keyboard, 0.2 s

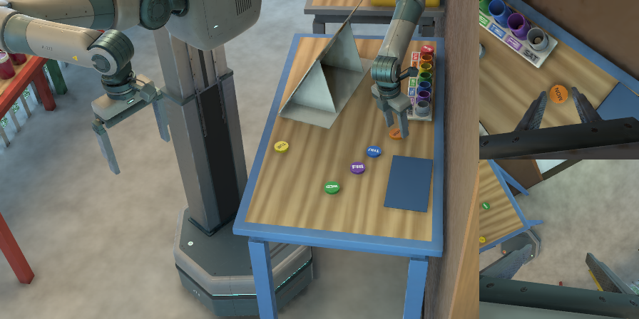R -323 898 1039, 0 100 0, -74 0 -68, 128. L 355 1323 1538, 21 97 12, 51 0 -86, 58. Base. Camera 1356, -8 67 74, 99 11 0

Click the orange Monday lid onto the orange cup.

L> a1 f5 w1
